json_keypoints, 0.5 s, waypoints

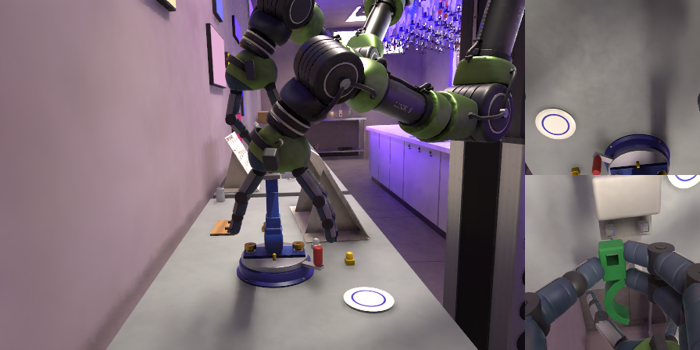R 595 176 354, -7 1 -100, -96 27 7, 11, tips 0 -14 145, 12 15 146, -12 15 146. L 601 320 233, 0 0 -100, 86 -50 0, 126, tips 0 75 145, 12 -74 147, -12 -74 147. Base. Camera 762 854 415, -24 -95 -18, -97 25 -4
{"right": {"points": [603.5, 174.6, 474.1, 609.7, 171.5, 353.3, 579.8, 180.0, 355.5], "thumb": [0.0, -13.6, 144.7], "index": [11.5, 14.6, 146.1], "middle": [-11.5, 14.8, 145.9]}, "left": {"points": [601.7, 320.5, 352.8, 664.6, 283.6, 232.7, 538.4, 357.2, 232.9], "thumb": [0.0, 75.2, 145.4], "index": [11.5, -74.1, 146.5], "middle": [-11.5, -74.1, 146.5]}, "base": [0.0, 0.0, 0.000]}

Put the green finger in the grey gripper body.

{"right": {"points": [601.7, 171.6, 464.8, 602.9, 169.9, 344.4, 583.2, 175.5, 345.9], "thumb": [0.0, 9.8, 133.4], "index": [11.5, -8.6, 134.7], "middle": [-11.5, -6.4, 136.1]}, "left": {"points": [601.7, 319.7, 353.1, 664.6, 283.0, 233.0, 538.4, 356.6, 233.2]}, "base": [-0.4, 0.1, 0.000]}
